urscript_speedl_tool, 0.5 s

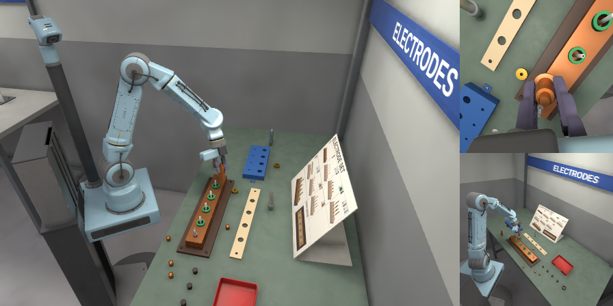R -35 715 945, 22 91 -36, -86 1 -52, 19. Base. Camera 1734, -1 56 83, 100 1 0

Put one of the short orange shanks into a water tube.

speedl(in_tool([0.039, 0.115, 0.030, -0.18, 0.00, 0.39]), a=5)
rq_move(255)
set_base([0.000, 0.000, 0.000])
